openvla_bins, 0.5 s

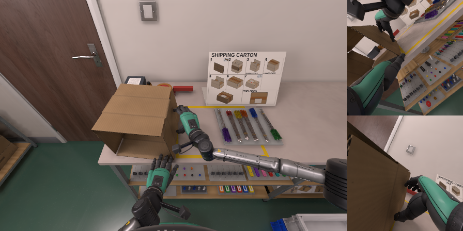R 16 25 666, -38 4 92, -10 -100 0, 83, tips 15 -2 125, 21 96 125, 4 96 125, -13 96 122, -27 95 107. L -35 272 593, 3 51 86, -15 85 -50, 25, tips 55 -104 74, 26 -142 99, 6 -146 110, -18 -145 97, -40 -121 88. Base. Head 0 45. Camera 1417, 0 -69 -73

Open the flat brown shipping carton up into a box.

128 128 128 128 128 128 221 128 128 128 128 128 128 128 128 128 128 128 128 128 128 128 128 127 127 128 128 128 64 128 128 128 128 129 129 127 125 125 128 128 128 128 128 128 128 128 128 128 128
